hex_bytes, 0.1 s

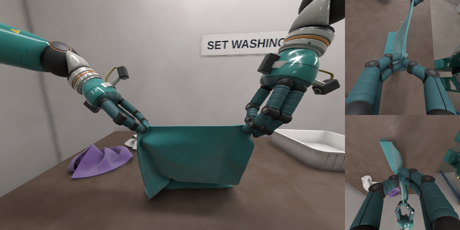R 166 75 228, -38 93 4, -12 0 -99, 0, tips 0 -5 146, 12 3 147, -12 5 147. L -75 87 257, 75 65 -10, 2 -18 -98, 0, tips 0 6 142, 12 -9 145, -12 -8 145. Base. Head 8 12. Camera 294, 0 21 98, 100 0 0

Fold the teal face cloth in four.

81885E853800800800FFF8008008008008008008008008007A485383F7F081B7B8FFF800800800800800800800800800800800800800800
